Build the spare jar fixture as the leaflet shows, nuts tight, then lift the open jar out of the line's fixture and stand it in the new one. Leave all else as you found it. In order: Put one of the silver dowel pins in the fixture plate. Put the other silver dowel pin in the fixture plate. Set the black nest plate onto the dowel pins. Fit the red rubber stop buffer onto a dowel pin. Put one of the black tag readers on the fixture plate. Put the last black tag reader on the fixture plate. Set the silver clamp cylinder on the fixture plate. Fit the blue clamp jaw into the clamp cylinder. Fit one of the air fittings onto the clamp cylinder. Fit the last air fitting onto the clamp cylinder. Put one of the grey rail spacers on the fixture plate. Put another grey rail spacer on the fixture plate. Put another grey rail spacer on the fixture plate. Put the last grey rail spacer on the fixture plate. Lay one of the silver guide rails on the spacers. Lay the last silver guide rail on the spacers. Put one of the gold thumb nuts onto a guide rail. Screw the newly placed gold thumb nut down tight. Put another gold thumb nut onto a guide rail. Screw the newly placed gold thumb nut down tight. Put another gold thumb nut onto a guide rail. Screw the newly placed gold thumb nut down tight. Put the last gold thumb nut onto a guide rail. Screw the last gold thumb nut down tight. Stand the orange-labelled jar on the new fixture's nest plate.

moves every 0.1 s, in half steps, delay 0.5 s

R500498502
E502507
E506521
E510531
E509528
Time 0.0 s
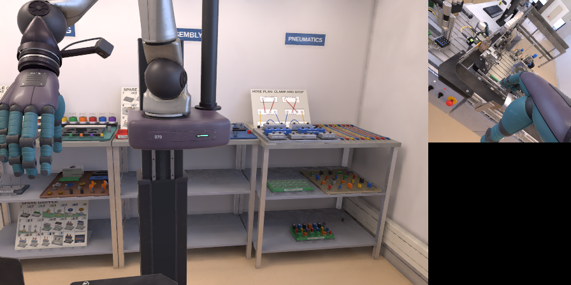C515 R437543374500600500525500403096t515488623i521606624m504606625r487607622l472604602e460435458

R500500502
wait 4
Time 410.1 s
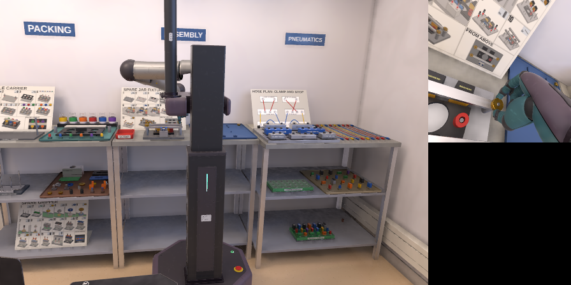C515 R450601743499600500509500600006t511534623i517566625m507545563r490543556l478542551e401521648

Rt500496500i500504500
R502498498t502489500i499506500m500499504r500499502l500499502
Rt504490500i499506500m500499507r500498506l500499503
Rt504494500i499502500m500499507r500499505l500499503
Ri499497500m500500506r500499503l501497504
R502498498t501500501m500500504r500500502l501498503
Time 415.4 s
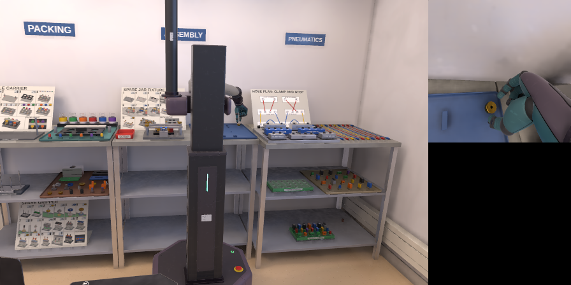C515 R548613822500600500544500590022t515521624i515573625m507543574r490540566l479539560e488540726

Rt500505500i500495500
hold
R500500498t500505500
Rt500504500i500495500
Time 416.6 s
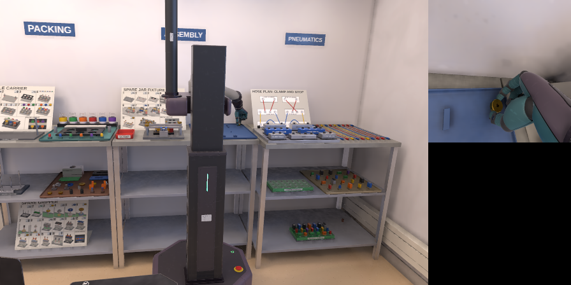C515 R548617822500600500544500590012t515528625i515567626m507543574r490540566l479539560e489542726

Rm500500497r500500497l500500498
Rm500500497r500500497l500500498
hold
Rm500500497r500501497l500501498
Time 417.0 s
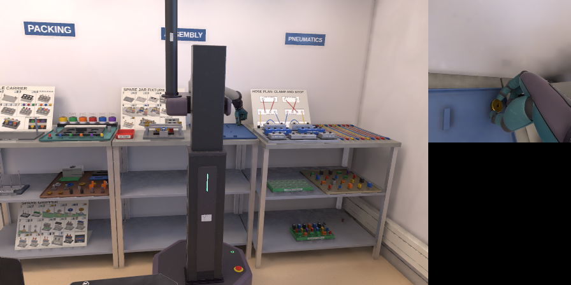C515 R548617822500600500544500590010t516529624i515565625m507543571r490540563l479540557e489542726

hold
Rm500500497l500501498
hold
Rm500501498r499501499l500501499
hold
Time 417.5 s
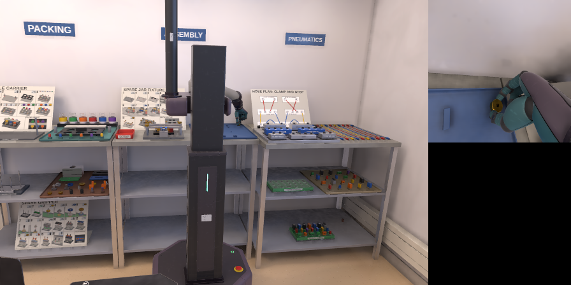C515 R548617822500600500544500590010t515529624i516565625m507544567r490540559l479540554e489542726

R498494498
R498482498m500501499r500502499
R498462498
R495424495
R483392491e448446508
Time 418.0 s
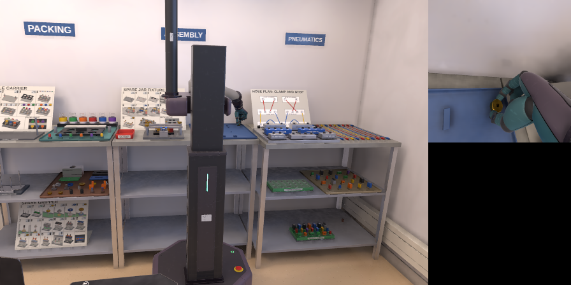C515 R548617822500600500544500590010t515529624i516565625m507544563r490541557l478542551e489542726

R446380481500494500500e412440505
R403390471500488500500e378440493
R362422460500482500500e352450477
R337454452500478500500e346464464
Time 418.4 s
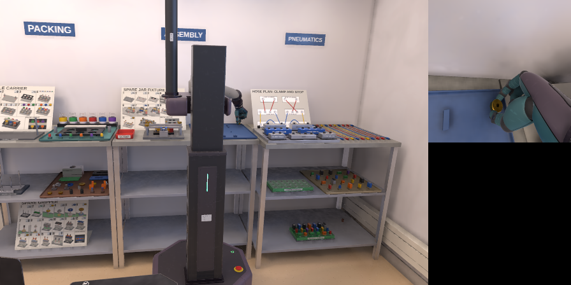C515 R548612822500600500544500590011t515529624i516565625m507545563r490543556l478542551e487539727

R324478448498478500500e350476452
R320492446498478500500e355482441
R319498441498478500500e363486432
R327500430498476500500e370488423
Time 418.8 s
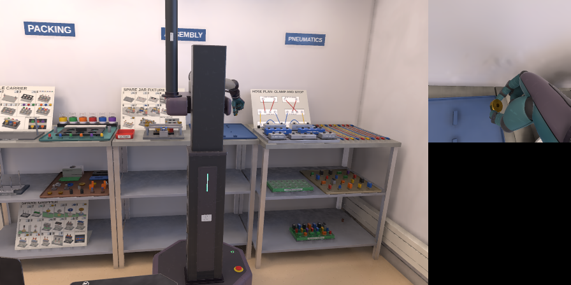C515 R536595819500600501540499592011t515529624i516565625m507545563r490543556l478542551e470529726

R357500403498476500500e374486412
R392500372498476500500e385486407
R423500346500478502500e397486405
R435498330500478502500e403490396
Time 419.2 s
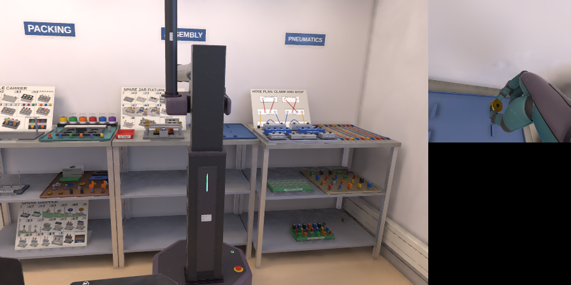C515 R508593811500600501529499596011t516529624i516565625m507545563r490543556l478542551e446526717

R434498328500478502500e406488386
R426498328498478500500e412492375
R417500331498476500500e418492364
R413500333498476500500e426488353
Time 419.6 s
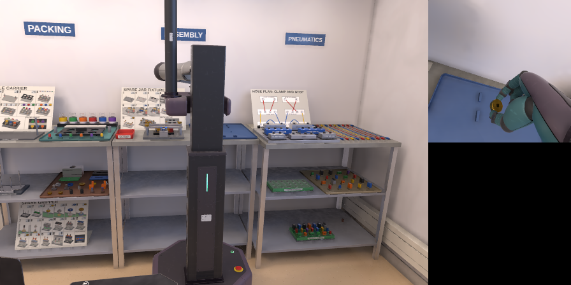C515 R487593794500600500516499599011t516529624i516565625m507545563r490543556l478542551e426524703

R411500334498476502500e436492342
R410500336498478502500
R415500345498480502500
R425500359498482500500
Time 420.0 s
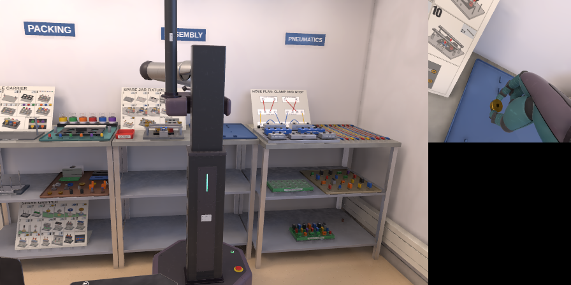C515 R475593767500600501504499600011t516529624i516565625m507545563r490543556l478542551e412522683

R444506390498486500500
R461510423498490500500
R480508458
R491506480
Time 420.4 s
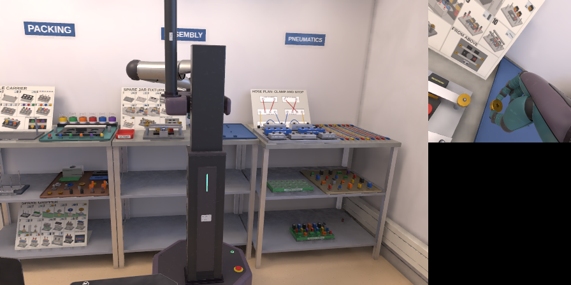C515 R460593741500600501492499600011t516529624i516565625m507545563r490543556l478542551e402521657

hold
hold
hold
hold
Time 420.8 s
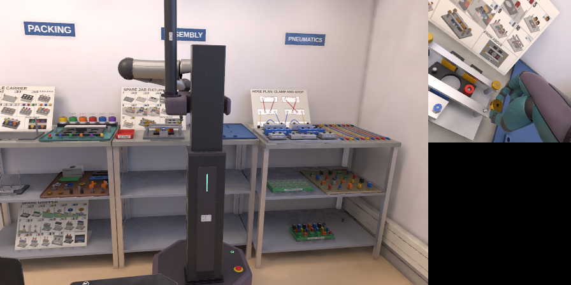C515 R453594727500600500486500599011t516529624i516565625m507545563r490543556l478542551e401519640

R502498498
hold
R504498499
hold
R504500499
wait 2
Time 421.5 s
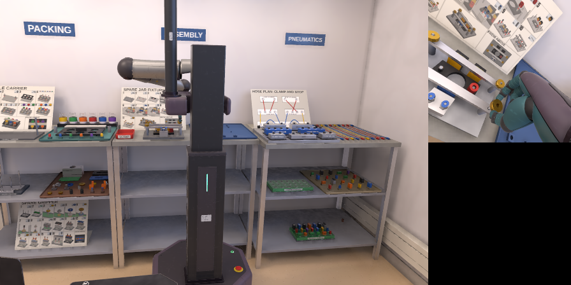C515 R452594726500600500485500599011t516529624i516565625m507545563r490543556l478542551e401519639

hold
R502502500
R504506503
R504508503
R504510503500500502500
R502512500
R502512500
R502512498
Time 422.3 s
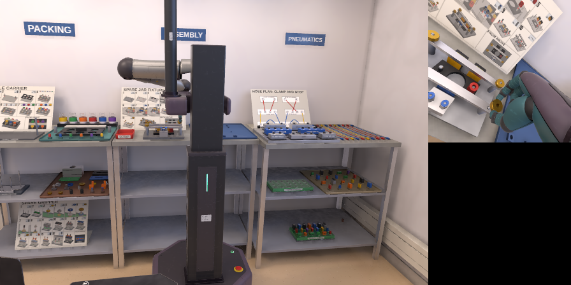C515 R452595726500600500485500599011t516529624i516565625m507545563r490543556l478542551e401519639

R502512498
R502512498t502512497
R502512498
hold
